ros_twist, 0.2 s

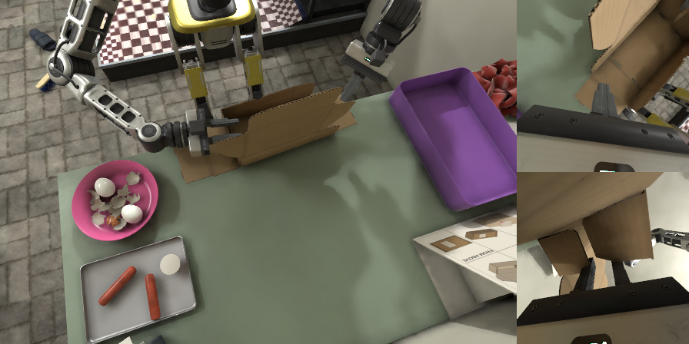R 446 -55 874, 12 99 -7, -98 13 13, 29. L 451 242 918, 27 -38 -89, -81 -59 1, 0. Base. Camera 793 -127 1498, -32 14 -94, 29 96 4

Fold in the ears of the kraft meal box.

right_twist: {linear: {x: 0.000, y: 0.000, z: 0.000}, angular: {x: 0.00, y: 0.00, z: 0.00}}
right_gripper: {position: 0.030}
left_twist: {linear: {x: 0.132, y: 0.086, z: -0.093}, angular: {x: -0.16, y: -0.08, z: -1.14}}
left_gripper: {position: 0.000}
cmd_vel: {linear: {x: 0.000, y: 0.000}, angular: {z: 0.00}}
